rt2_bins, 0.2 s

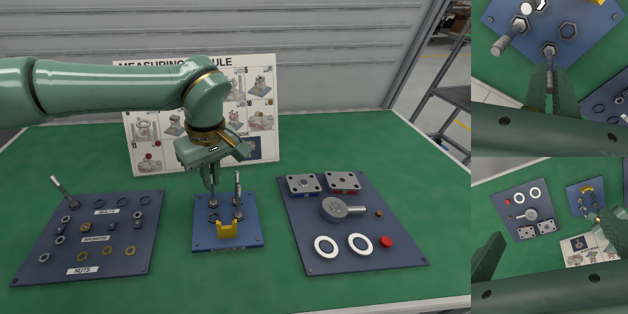R 330 -111 452, 0 0 -100, 0 100 0, 110. L 495 51 89, 0 0 -100, -56 83 0, 9. Base. Camera 181 0 438, 75 0 -67, 0 -100 0

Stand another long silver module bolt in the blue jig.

0 128 128 128 128 128 128 0 127 128 127 128 128 128 186 128 128 128
